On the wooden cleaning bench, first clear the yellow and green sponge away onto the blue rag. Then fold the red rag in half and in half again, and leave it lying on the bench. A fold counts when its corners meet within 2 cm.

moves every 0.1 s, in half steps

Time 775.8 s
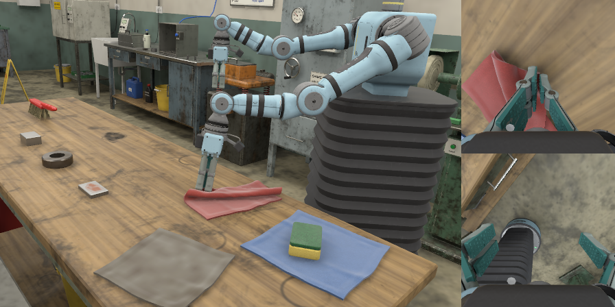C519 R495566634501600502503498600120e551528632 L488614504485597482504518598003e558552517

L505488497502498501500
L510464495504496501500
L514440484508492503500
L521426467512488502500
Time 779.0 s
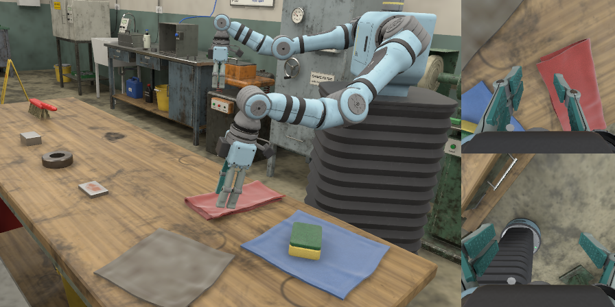C519 R495566633501600502503498600120e551528632 L502599462478597505474489596050e571549482

L497452514
L500472506503502499500
hold
L500498500
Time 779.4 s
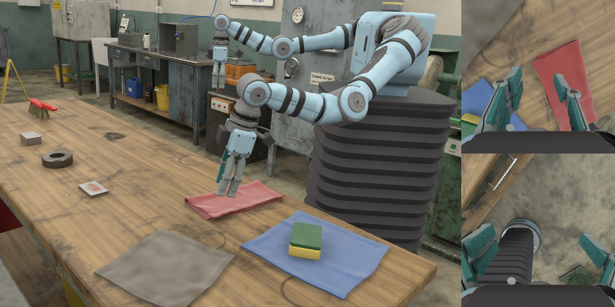C519 R495567634501600502503498600120e551528632 L502594464478597506474489596050e571548481

hold
hold
hold
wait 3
L510500514503482497500
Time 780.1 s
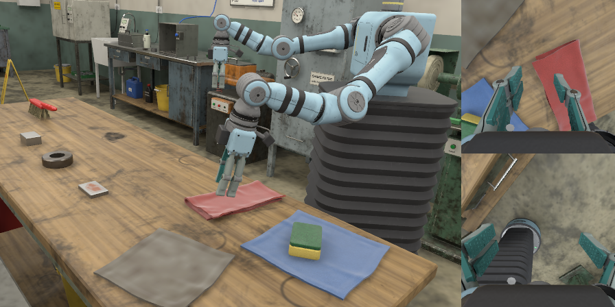C519 R495567634501600502503498600120e551528632 L502594464478597506474488596050e571547481

L521502526508464494500
L530504535511452493500
L537504542513446492503
L540506545514442490500
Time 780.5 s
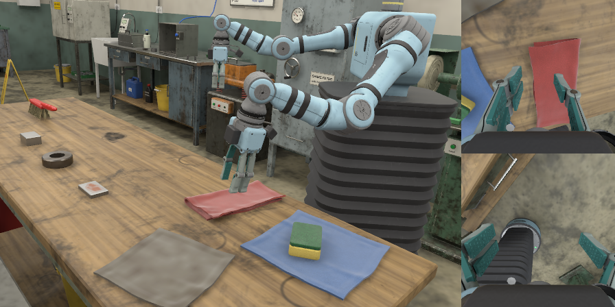C519 R495567634501600502503498600120e551528632 L508594471481598505443484581051e576553481

L540508545516440489500
L540510545516440489496
L540510545516440489500
L540508545516442489500
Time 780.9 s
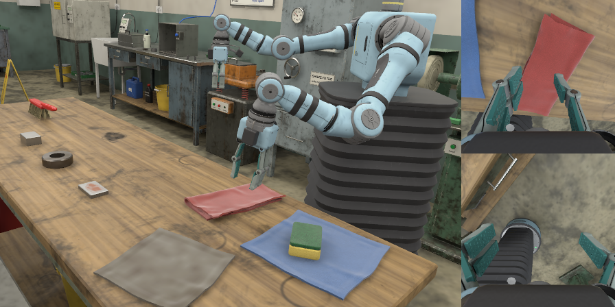C519 R495567634501600502503498600120e551528632 L517596481484599507412483545049e583558481

L540506545516442489500
L540508545515442488500
L540508545515442488500
L538506544516440489500
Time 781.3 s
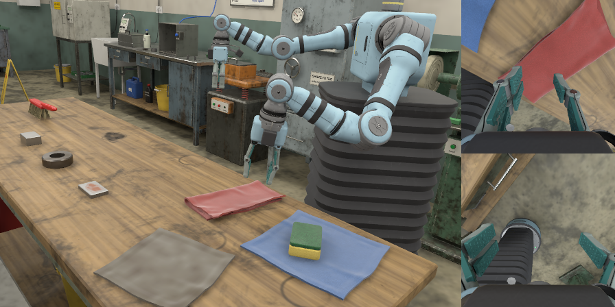C519 R495566634501600502503498600120e551528632 L526597491487599511401487500049e588563482

L539506542516442489500
L537506540514444490500
L534506539513450492503
L527506534513458492503
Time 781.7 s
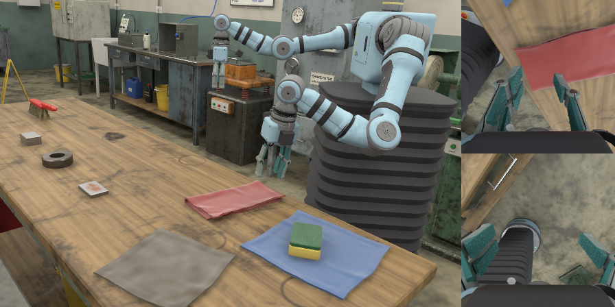C519 R495567634501600502503498600120e551528632 L534599500488598515409495459049e595566482

L520506528511466493503
L511504516506480494496
L504502506503494497500
L502500501
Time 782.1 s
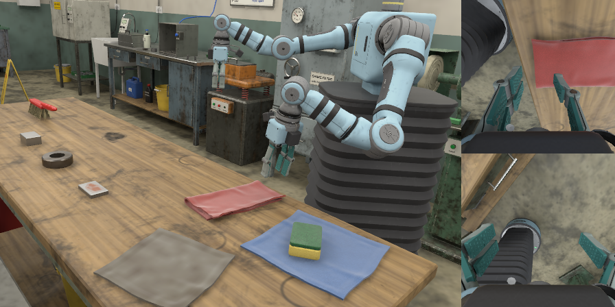C519 R495566634501600502503498600120e551528632 L537599504489598518417501444048e597567483

hold
L500500500500500500500
hold
hold
L502522501496500499503
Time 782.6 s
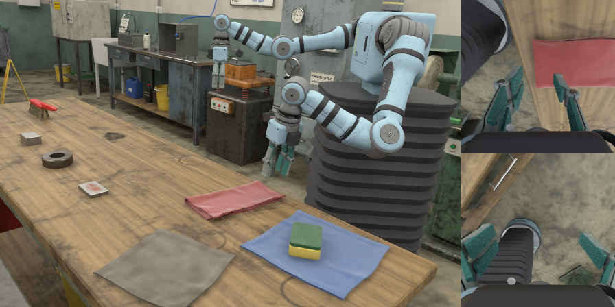C519 R495566634501600502503498600120e551528632 L537599504489598518417501444048e597567482

L504546501492500497497
L506552502491500497500
L506546502491500497500
L506540500492500499500
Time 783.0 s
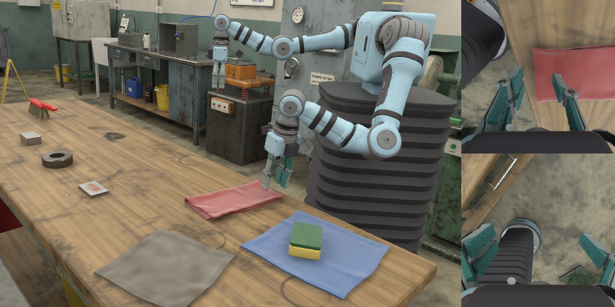C519 R495567634501600502503498600120e551528632 L538610504491599513417500444045e599572489

L504530499494500500488
L499516497
L493506496498500499484
L490504492500500500500
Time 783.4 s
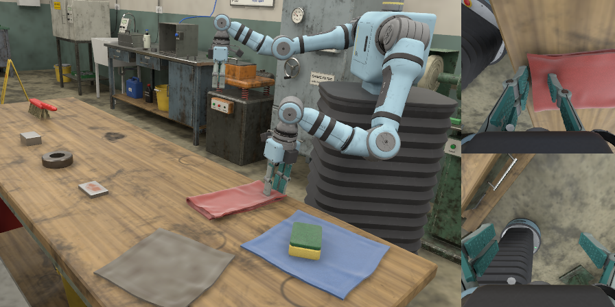C519 R495566634501600502503498600120e551528632 L538614504491599510417498444026e599573492

L490504492500500500490
L490504492500500500490
L490504492500500500492
L493502496
